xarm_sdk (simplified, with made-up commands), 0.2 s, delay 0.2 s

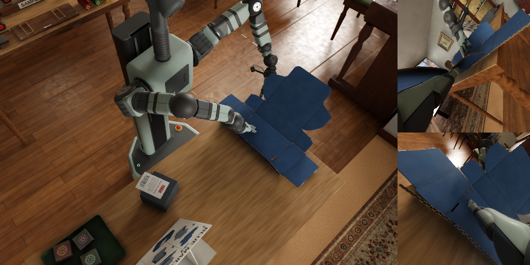R 423 81 792, -4 -18 -98, 24 95 -18, 23, tips 47 87 62, 21 117 86, 4 130 84, -14 119 86. L 393 351 776, 22 -28 -94, -56 75 -35, 24, tips 48 -87 63, 22 -118 84, 3 -129 84, -15 -122 82. Base. Camera 770 -635 2017, -34 42 -84, 76 65 1
right.set_servo_cartesian([423.2, 81.3, 791.9, -169.5, 0.3, 166.1])
right.set_gripper_position(247)
right.move_thumb(46.8, 87.3, 62.4)
right.move_index(21.5, 116.6, 86.2)
right.move_middle(4.0, 130.0, 84.5)
right.move_ring(-13.7, 118.6, 85.9)
left.set_servo_cartesian([393.1, 350.6, 775.7, -159.3, 0.2, -142.9])
left.set_gripper_position(255)
left.move_thumb(47.6, -86.8, 62.9)
left.move_index(21.9, -117.7, 84.4)
left.move_middle(3.4, -129.4, 84.4)
left.move_ring(-14.6, -122.0, 82.0)
base.move(0.0, 0.0, 0.0)

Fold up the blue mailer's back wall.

right.set_servo_cartesian([421.6, 79.2, 786.0, -167.2, -0.1, 166.1])
right.set_gripper_position(213)
right.move_thumb(47.9, 87.1, 62.7)
right.move_index(21.5, 118.7, 83.0)
right.move_middle(4.0, 124.5, 90.9)
right.move_ring(-14.7, 121.6, 81.9)
left.set_servo_cartesian([397.5, 341.9, 804.5, -166.7, 0.1, -151.6])
left.set_gripper_position(276)
left.move_thumb(47.5, -86.8, 61.9)
left.move_index(23.3, -121.4, 79.3)
left.move_middle(3.9, -129.6, 84.2)
left.move_ring(-15.1, -121.7, 81.3)
base.move(0.2, 0.0, 0.0)
